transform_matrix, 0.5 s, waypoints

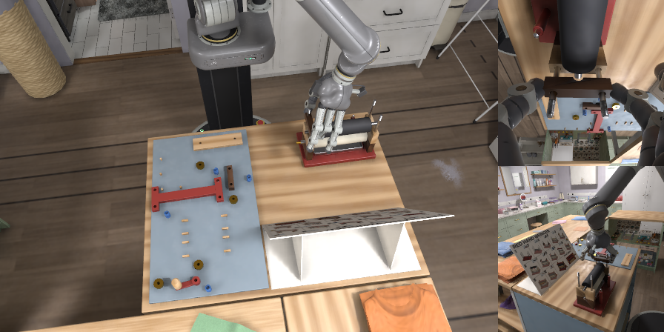R 457 244 166, 4 -35 -94, 100 1 3, 77, tips 0 -55 176, 30 95 176, 0 46 178, -30 95 177. Base. Camera 1158 -5 1055, -54 4 -84, 13 99 -4
matrix: 0.002 0.999 0.035 0.457 0.937 0.010 -0.350 0.244 -0.350 0.034 -0.936 0.166; gripper: 0.077; thumb: 0.000 -0.055 0.176; index: 0.030 0.095 0.176; middle: 0.000 0.046 0.178; ring: -0.030 0.095 0.177
base: 0.000 0.000 0.000

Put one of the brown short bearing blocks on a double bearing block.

matrix: 0.002 0.999 0.035 0.457 0.937 0.010 -0.350 0.244 -0.350 0.034 -0.936 0.142; gripper: 0.063; thumb: 0.000 -0.027 0.172; index: 0.030 0.094 0.176; middle: 0.000 0.006 0.167
